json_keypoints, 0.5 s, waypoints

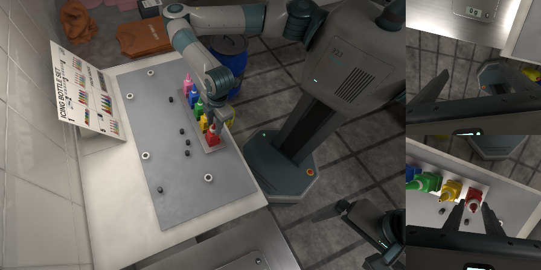R 474 -234 134, 0 1 -100, 16 99 1, 43. L 550 262 297, 0 0 -100, 0 -100 0, 128. Base. Camera 826 55 876, -35 -35 -87, -73 69 2
{"right": {"points": [473.7, -235.1, 253.7, 468.9, -265.3, 133.4, 479.2, -203.1, 134.0]}, "left": {"points": [550.7, 262.3, 417.0, 550.5, 188.3, 297.0, 550.4, 336.3, 297.0]}, "base": [0.0, 0.0, 0.000]}

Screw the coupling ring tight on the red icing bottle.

{"right": {"points": [474.5, -235.0, 253.1, 497.2, -256.6, 133.1, 451.8, -212.9, 133.2]}, "left": {"points": [550.4, 262.6, 416.8, 550.3, 188.6, 296.8, 550.2, 336.6, 296.8]}, "base": [0.1, -0.1, 0.000]}
